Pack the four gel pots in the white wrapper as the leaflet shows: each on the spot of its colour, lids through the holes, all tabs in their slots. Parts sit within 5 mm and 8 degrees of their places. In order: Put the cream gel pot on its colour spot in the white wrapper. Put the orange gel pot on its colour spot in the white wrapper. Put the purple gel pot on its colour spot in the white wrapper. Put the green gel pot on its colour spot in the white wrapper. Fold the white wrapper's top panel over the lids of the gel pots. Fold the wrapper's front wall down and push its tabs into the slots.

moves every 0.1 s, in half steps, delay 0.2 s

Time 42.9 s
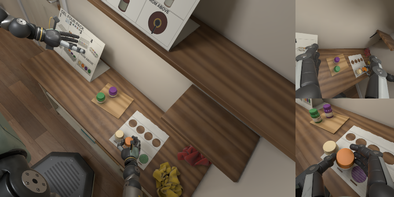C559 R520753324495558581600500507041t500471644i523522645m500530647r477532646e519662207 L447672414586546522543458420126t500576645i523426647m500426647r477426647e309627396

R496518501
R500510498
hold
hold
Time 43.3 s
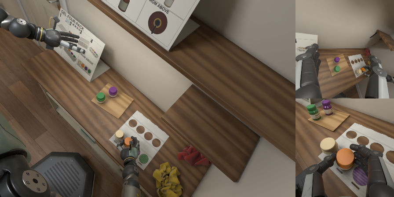C559 R520758325495558581600500507041t500471644i523522645m500530647r477532646e518666209 L447672414586545522543458420126t500576645i523426647m500426647r477426647e309627396

hold
Rt500509498m500492498r500491499
R499504496t500503500m500497500r500497500
Rt500499500m500501500r500501500
Ri500501500
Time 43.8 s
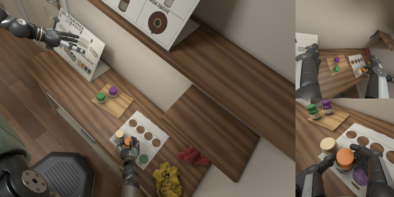C559 R520758325495558581600499507041t500471644i523522645m500530646r477532646e518666209 L447672414586545522543458420126t500576645i523426647m500426647r477426647e309627396

Ri500502500m500501500r500501500
Rt500500499m500501500r500501500
Rt500498500i500504500m500503500r500503500
Rt500493500i500510501m500507500r500506500
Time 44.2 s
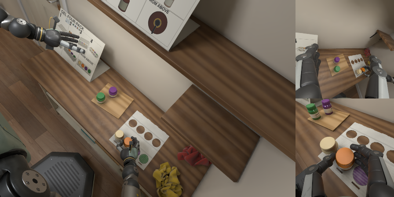C559 R520759324495558581600500507045t500469645i523523645m500531647r477534646e518666209 L447672414586546522543458420126t500576645i523426647m500426647r477426647e309627396

Rt500489500i500514501m500508500r500508500
Rt500491500i500512501r500506500
Rt500495500i500508500r500502500
Ri500504500
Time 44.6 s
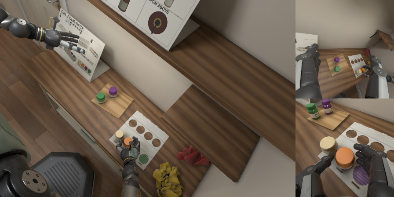C559 R520759324495558581600500507058t500462644i523533646m500538647r477540647e518666209 L447672414586545522543458420126t500576645i523426647m500426647r477426647e309627396

R500494498r500498500
R499476496
R499452496
R494432501
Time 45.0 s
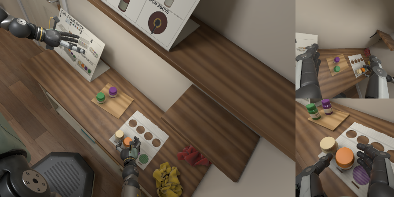C559 R520758324495559581600500507063t500459644i523539646m500539647r477540647e518666209 L447672414586546522543458420126t500576645i523426647m500426647r477426647e309627396

R489424515500502500500
R481440548500504500500e514492515
R467470578500504500500
R461488596500504500500
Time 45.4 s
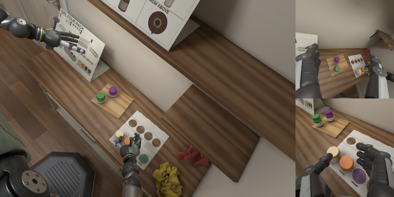C559 R519744326496559581600499505063t500459644i523539646m500539647r477540647e520659205 L447672413586545522543458420126t500576645i523426647m500426647r477426647e309627396

R460498600500504500500
R460500600500506500500
R459500596500506500500
R460498598502506500500e492552586
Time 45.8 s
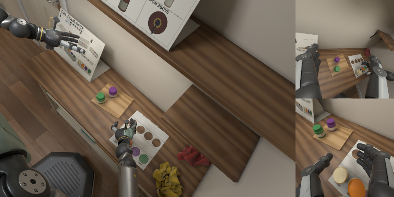C559 R511742347498559581600500502063t500459644i523539646m500539647r477540647e521669217 L447672414586546522543458420126t500576645i523426647m500426647r477426647e309627396

R462500598502506500500e489546591
R462500598500506500500e481544593
R460502598500506500500e475540594
R461500596500506500500
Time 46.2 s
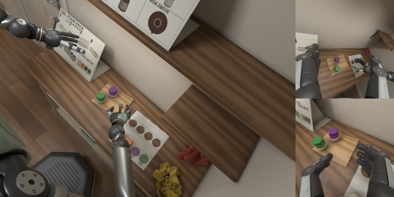C559 R503743369502558581600500498063t500459644i523539646m500539647r477540647e519680235 L447672414586546522543458420126t500576645i523426647m500426647r477426647e309628396

R461498596500506500500
R462498591500506500500
R464500583e467514586
R472500564501504498500e474504570
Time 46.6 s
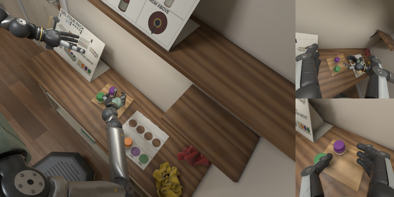C559 R494743391505558581600500494063t500459644i523539646m500539647r477540647e512689256 L447672414586546522543458420126t500576645i523426647m500426647r477426647e309627395

R483498541
R492498518500502500500
hold
hold
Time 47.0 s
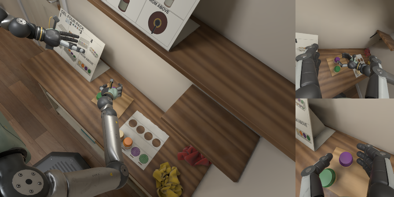C559 R489744404507558581600499491063t500459644i523539646m500539647r477540647e506690271 L447672414586545522543458420126t500576645i523426647m500426647r477426647e309627395

hold
hold
hold
hold
R501498496
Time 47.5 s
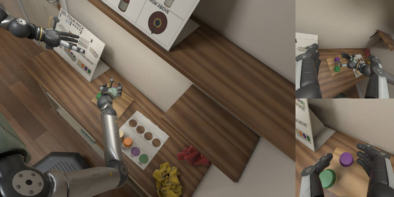C559 R489744404508558581600500491063t500459644i523539646m500539647r477540647e506691272 L447672414586545522543458420126t500576645i523426647m500426647r477426647e309627396

hold
hold
hold
R499516506500504500500
R499534515500508500500
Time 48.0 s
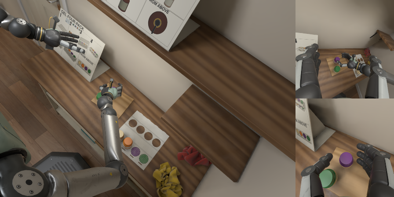C559 R489744404507558581600500491063t500459644i523539646m500539647r477540647e506691271 L447672414586545522543458420126t500576645i523426647m500426647r477426647e309627395

R499544513500508500500
R501544506
R500538500
R499528496e492504510
